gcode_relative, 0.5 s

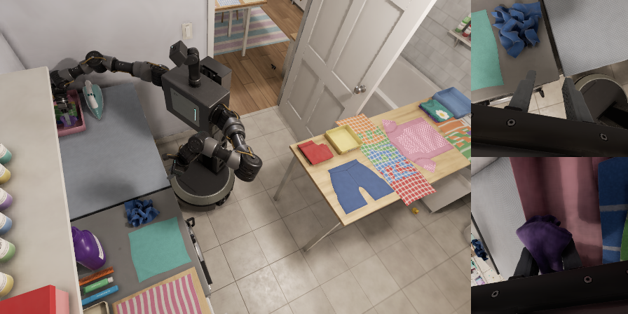R 562 -591 894, 35 57 -74, -28 -69 -67, 26. L 466 220 1070, 35 -35 -87, -80 -59 -9, 38. Base. Camera 857 805 2238, -49 -29 -83, -62 78 9

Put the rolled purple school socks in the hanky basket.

T1 G91 G1 X3.1 Y6.5 Z-17.2 A0.0 B0.0 C0.0 S25.3
